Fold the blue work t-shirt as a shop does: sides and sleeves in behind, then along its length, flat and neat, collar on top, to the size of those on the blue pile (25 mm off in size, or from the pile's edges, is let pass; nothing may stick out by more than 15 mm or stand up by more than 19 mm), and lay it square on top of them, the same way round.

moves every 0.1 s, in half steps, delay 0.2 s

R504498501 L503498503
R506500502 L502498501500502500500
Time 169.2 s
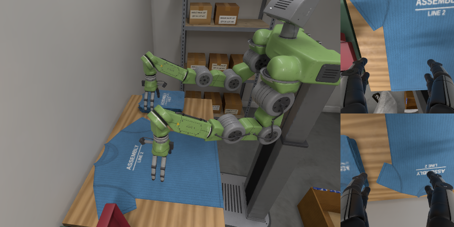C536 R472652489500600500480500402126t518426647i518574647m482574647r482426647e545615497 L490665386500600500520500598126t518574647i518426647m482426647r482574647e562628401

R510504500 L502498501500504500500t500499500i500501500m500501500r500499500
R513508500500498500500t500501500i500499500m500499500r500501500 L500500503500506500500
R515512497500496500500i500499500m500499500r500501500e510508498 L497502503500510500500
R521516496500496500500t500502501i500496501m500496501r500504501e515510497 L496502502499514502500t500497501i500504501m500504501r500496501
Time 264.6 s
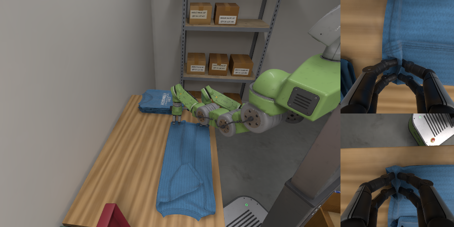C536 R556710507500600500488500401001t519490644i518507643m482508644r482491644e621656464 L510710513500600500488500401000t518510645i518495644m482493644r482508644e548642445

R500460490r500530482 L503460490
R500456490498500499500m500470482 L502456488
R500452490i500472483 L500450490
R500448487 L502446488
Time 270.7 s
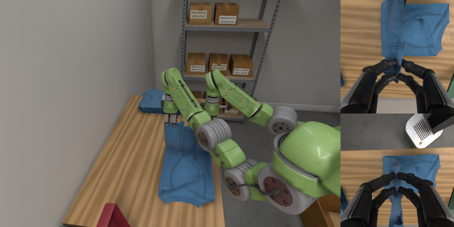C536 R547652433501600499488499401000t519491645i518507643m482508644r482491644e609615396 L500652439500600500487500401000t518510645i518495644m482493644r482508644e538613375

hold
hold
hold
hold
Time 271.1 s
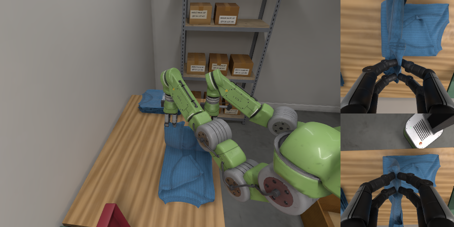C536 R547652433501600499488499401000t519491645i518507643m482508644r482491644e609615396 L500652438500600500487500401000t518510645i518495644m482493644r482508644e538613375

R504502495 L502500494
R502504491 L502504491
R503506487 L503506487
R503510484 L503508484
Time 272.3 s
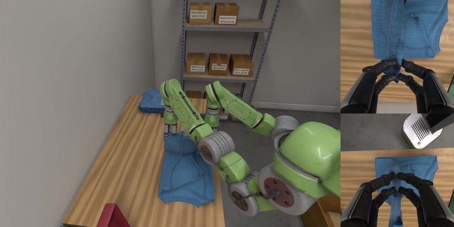C536 R546661423500600499488500401000t519491645i518507643m482508644r482491644e611623390 L499661428500600500487500401000t518510645i518495644m482493644r482508644e540621367

R499534466 L499534466
R502534466500500503500 L499534466
R501534464e504544485 L499534466e502514488
R499534466 L499534466
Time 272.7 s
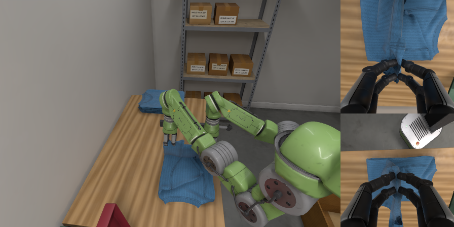C536 R546669415500600499488499401000t519491645i518507643m482508644r482491644e614626386 L499669421500600500487500401000t518510645i518495644m482493644r482508644e542626360

R498534467 L498534465500498500500
R498534467 L499534466
R499536466 L499534466
R499536466 L498536467
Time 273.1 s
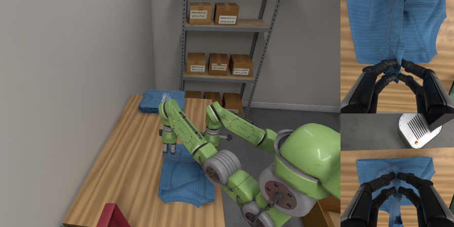C536 R545677408500600500488500401000t519491645i518507643m482508644r482491644e615634383 L498677413500600500488500401000t518510645i518495644m482493644r482508644e543632354

R500536469 L498536467
R500536469 L498536467499500502500
R498534470 L498534470
R498534470 L500534472
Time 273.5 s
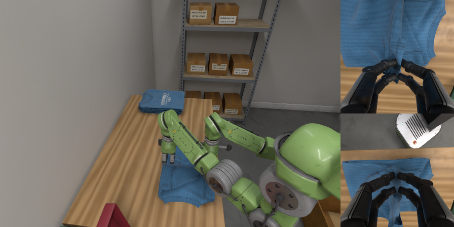C536 R544685401500600500488500401000t519491645i518507643m482508644r482491644e616640380 L497685406500600500488500401000t518510645i518495644m482493644r482508644e545638349

R500532474 L500532474
R501530477 L500530474
R501528477 L501528477
R501524480 L500526482
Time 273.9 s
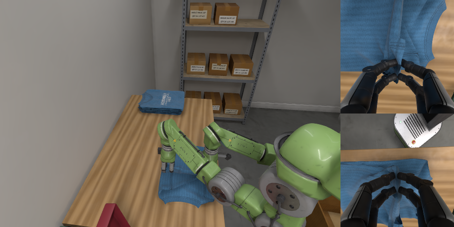C536 R543693395500600499488499401000t519491645i518507643m482508644r482491644e617645377 L496693400500600500488500401000t518510645i518495644m482493644r482508644e547643344

R501522483 L500522484
R500520487 L501518486
R502516488 L502516488
R502514488 L502514488
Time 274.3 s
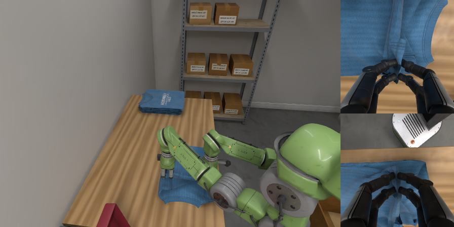C536 R543699391500600499488499401000t519491645i518507643m482508644r482491644e617649375 L496699396500600500488500401000t518510645i518495644m482493644r482508644e549647341

R500512490 L502510491
R501508493 L501508493
R502506494 L502506494
R503504497 L502504494
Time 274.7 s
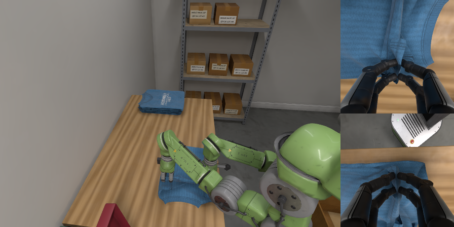C536 R542702388500600499488499401000t519491645i518507643m482508644r482491644e618651375 L496702394500600500488500401000t518510645i518495644m482493644r482508644e549648340

L503502497
R503500500
hold
hold
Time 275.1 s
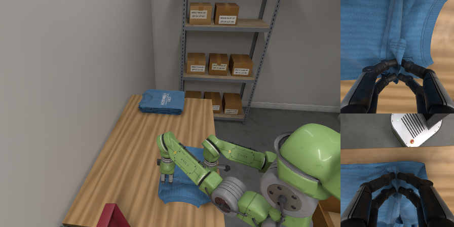C536 R543703388500600499488499401000t519491645i518507643m482508644r482491644e618652374 L496703394500600500488500401000t518510645i518495644m482493644r482508644e550649339

R501502493 L501502493
R500504487503498500500 L500504484
R501506486 L501506483503500500500
R503506487500500500500t500519490i500474485m500472484r500528484 L500504487t500481490i500525485m500527484r500472484
R502504491497500500500t500516492i500477488m500476487r500524487 L502504491497500500500t500484492i500522488m500523487r500476487
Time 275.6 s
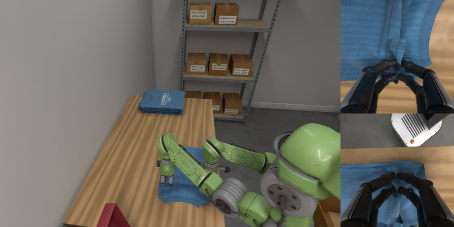C536 R542704386500600501488501401000t519491645i518507643m482508644r482491644e618652373 L495704391500600500488500401000t518510645i518495644m482493644r482508644e550650337

R501502496496500502500t500515492i500479489m500478488r500522488 L501500496494500501500t500485493i500520489m500521488r500478488
R501500498493500502500t500510495i500486493m500484492r500516492 L501498498493500502500t500490496i500513494m500515493r500485493
R503498500492500501500t500501499i500499499m500497498r500504498 L503498497493500502500t500499500i500500499m500502499r500497499
R503496500492500501500t500490502i500513503m500512502r500489502 L504498498492500501500t500510501i500485502m500487502r500512502
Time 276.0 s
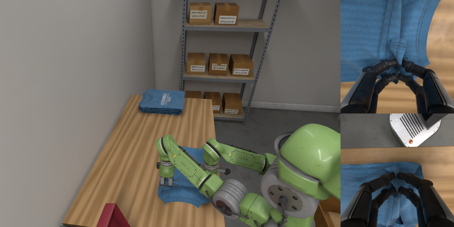C536 R542705385500600498488498401001t519490645i518507644m482508645r482491645e618653373 L495705390500600498488498401000t518510645i518495644m482493644r482508644e550650337

R503496500492500501500t500494502i500509503m500508502r500493502 L503496500490500502500t500505502i500490503m500491503r500508502
R503496500490500502500t499489502i500514502m500512502r500487502 L502496501490500502500t500509501i500486502m500487502r500512501
R503498500490500502500t500497500i500505501m500504501r500496501 L502496501492502501500t500503501i500495501m500495501r500505501
R502498501492500501500t500493500i500507500m500507500r500493500 L503496500492500501500t500508500i500492500m500492500r500508500
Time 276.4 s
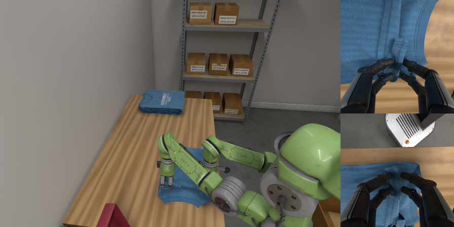C536 R542705385499600492488492401017t519483647i518516647m482517646r482484646e618653375 L495705390499600492488491401017t518517647i518484646m482484646r482516646e550649339

R502496501492500501500t500490500i500510500m500510500r500490500 L503496500492500501500t500511500i500489500m500486500r500511500
Rm500510500 L503496500494500501500
Lm500489500
Lm500493499
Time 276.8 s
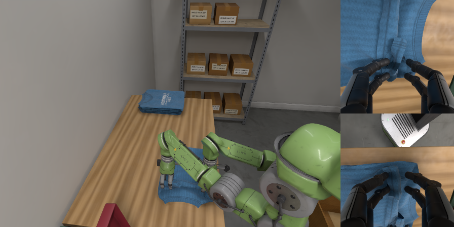C536 R542704385498599485488485402038t519472647i518527647m482526647r482473647e618653376 L495704390498599485488485402039t518528647i518473647m482473647r482527647e549648342

hold
Lm500498500
Lm500502501
Lm500504501
R503498500497500500500 L503498503497500500500
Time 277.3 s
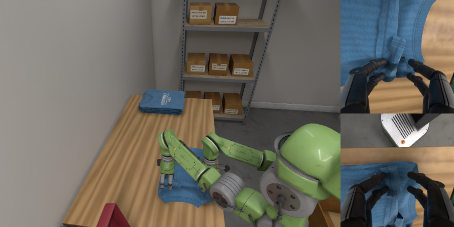C536 R542704385498599485489485402045t518469647i518531647m482531647r482469647e618653376 L495704390498599485488485402045t518531647i518469647m482465646r482531646e548647342

R503498503492500501500 L505496509490500502500
R501498506486500501500t500501500i500499500m500499500r500501500 L507496516485500503500t500497500i500503500m500503500r500497500
R499502507483500502500t500506498i500492498m500492498r500508498 L507502516485500503500t500496499i500505499m500505499r500495499
R502504504485500503500t500513496i500481495m500481495r500518495 L504504511487500503500t500489497i500515496m500515496r500485496
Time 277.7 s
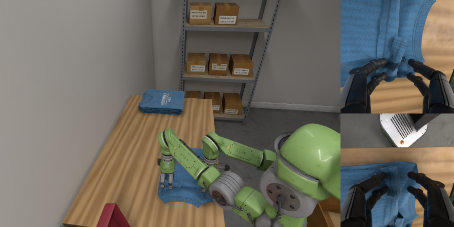C536 R542704385498598482489482402045t518469647i518531647m482531647r482469647e618653377 L495704391498598482488482402045t518531647i518469647m482468647r482531646e548647344

R503504500490500502500t500522493i500470489m500470489r500530489 L501504498492500501500t500499500i500501500m500501500r500499500
R502502494494500501500t500522493i500471488m500471488r500529488 L501500486494500501500t500492499i500510498m500510498r500490498
R501500483t500511498i500486496m500486496r500514496 L501498477t500503501i500495502m500495502r500505502
R500498474t500503501i500498502m500495501r500505501 L500498472
